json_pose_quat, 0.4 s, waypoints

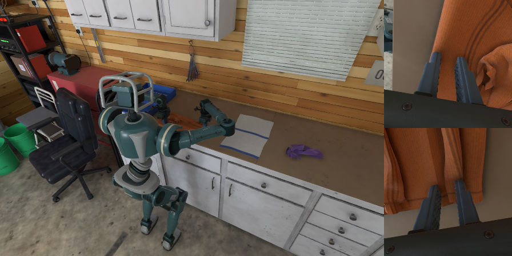R 463 -220 20, 0 1 -100, 100 -1 0, 20. L 379 76 27, 0 -2 -100, 100 1 0, 20. Base. Camera -614 -732 984, 67 39 -63, 47 -88 -5
{"right": {"position": [0.463, -0.220, 0.020], "rotation": [0.004, -0.709, -0.705, -0.003], "gripper": 0.020}, "left": {"position": [0.379, 0.076, 0.027], "rotation": [0.006, 0.704, 0.710, -0.006], "gripper": 0.020}, "base": [0.000, 0.000, 0.000]}

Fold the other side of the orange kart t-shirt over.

{"right": {"position": [0.446, -0.218, 0.046], "rotation": [0.003, -0.727, -0.687, -0.003], "gripper": 0.044}, "left": {"position": [0.367, 0.080, 0.051], "rotation": [0.007, 0.720, 0.694, -0.006], "gripper": 0.044}}
